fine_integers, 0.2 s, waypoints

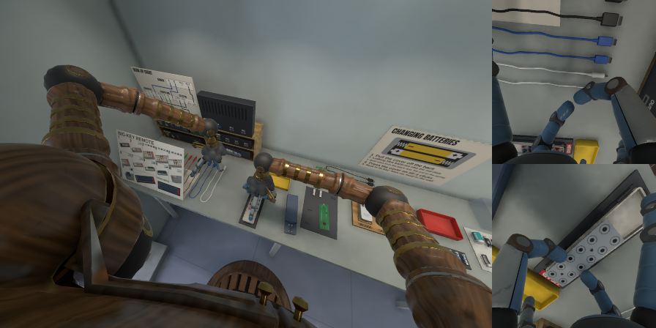R 517 105 42, -1 1 -100, 0 100 1, 38, tips 0 -28 163, 132 0 168, 0 29 163, -132 0 168. L 594 383 78, -1 0 -100, 64 77 -1, 7, tips 0 13 163, 146 0 158, 0 -13 163, -146 0 158. Base. Head 20 52. Camera 109 29 838, 58 21 -79, 34 -94 0
51657,10476,4236,51,-31321,-98,3779,0,-2839,16290,13219,37,16829,15,2900,16286,-13183,9,16783,59438,38271,7831,-10730,-29456,61,677,0,1292,16275,14572,-2,15754,-28,-1345,16295,-14578,-1,15777,0,0,0,3492,9003

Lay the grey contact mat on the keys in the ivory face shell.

51659,11423,3704,54,-31365,-198,2288,0,-2671,16195,13184,36,16853,15,2532,16091,-13156,8,16799,59438,38243,7821,-10704,-29543,118,690,0,1297,16270,14471,-2,15845,-29,-1358,16292,-14493,-1,15839,19,27,1,3474,9002
